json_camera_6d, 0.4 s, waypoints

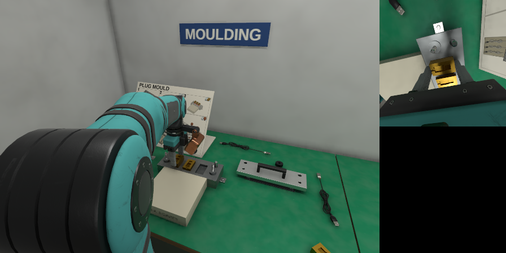R -50 127 848, 4 87 49, 41 -46 79, 56. Base. Camera 1382, -3 -88 -48
{"arm": {"position": [-0.050, 0.127, 0.848], "rotation": [-0.913, -0.171, 0.371, 0.407, -0.462, 0.788], "gripper": 0.056}, "base": [0.000, 0.000, 0.000]}

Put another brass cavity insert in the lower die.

{"arm": {"position": [-0.049, 0.141, 0.855], "rotation": [-0.913, -0.172, 0.370, 0.406, -0.455, 0.792], "gripper": 0.046}, "base": [0.000, 0.000, 0.000]}
